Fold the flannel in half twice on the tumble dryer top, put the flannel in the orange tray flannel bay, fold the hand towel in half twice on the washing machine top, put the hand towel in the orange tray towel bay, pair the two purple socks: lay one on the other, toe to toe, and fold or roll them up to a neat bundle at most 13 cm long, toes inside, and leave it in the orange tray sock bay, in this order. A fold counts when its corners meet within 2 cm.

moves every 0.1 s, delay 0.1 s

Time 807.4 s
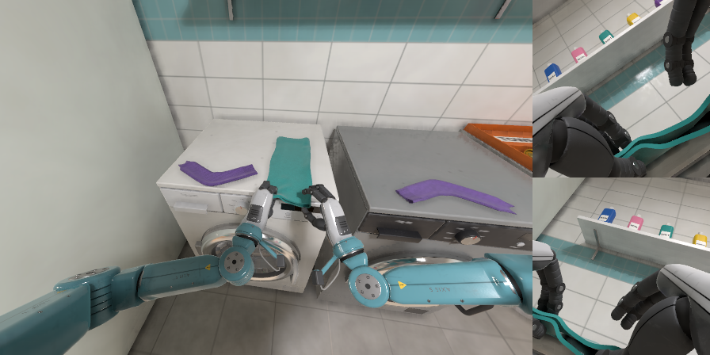C540 R527592334458539581508412547036t515521624i521572626m504572626e608562269 L504594344531543585493590457004t518468626i521448623m504450621e415598279 E509540

R501499506500500499500
R500500505
R500500505
R500499505
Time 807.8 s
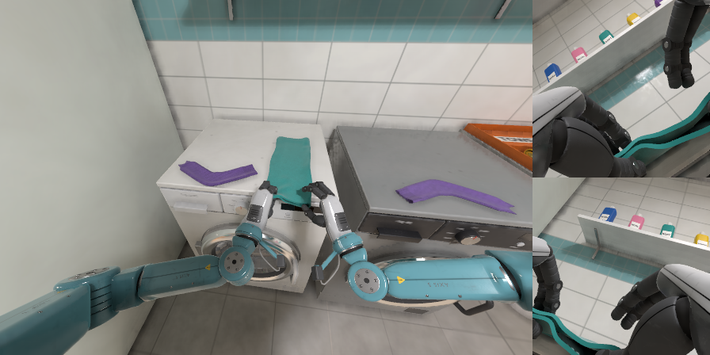C540 R527592336458540581507412547036t515521624i521572626m504572626e608561270 L504594344531543585493590457004t518468626i521448623m504450621e415598279 E509540

R500499505
R500499506
R500499505
R500499503
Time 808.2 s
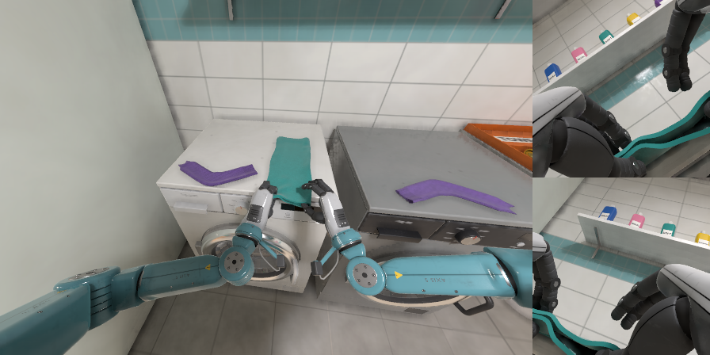C540 R527591339458540581507412547036t515521624i521572626m504572626e607561270 L504594344531543585493590457004t518468626i521448623m504450621e415598278 E509540

hold
R500500501
hold
hold
